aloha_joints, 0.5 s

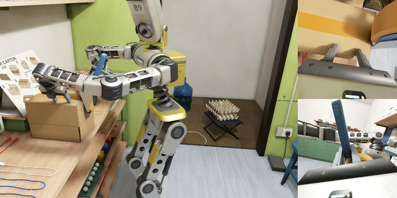R joints 86 35 -106 132 127 40 -78, 355 88 330, 38 89 25, 79 -45 42, 22. L joints 85 21 -72 56 112 -96 -81, 519 65 219, -29 -50 -82, -87 50 0, 60. Torso joints 428. Base. Camera 510 1222 675, -32 -87 -38, -94 34 1
[1.475, 0.361, -1.259, 0.980, 1.960, -1.684, -1.413, 0.54, 1.504, 0.618, -1.853, 2.308, 2.212, 0.705, -1.357, 0.20, 0.428, 0.000, 0.000, 0.000]

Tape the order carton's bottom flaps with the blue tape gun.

[1.468, 0.358, -1.268, 0.976, 1.953, -1.688, -1.414, 0.55, 1.558, 0.581, -1.880, 2.343, 2.321, 0.763, -1.487, 0.00, 0.428, 0.000, 0.000, 0.000]
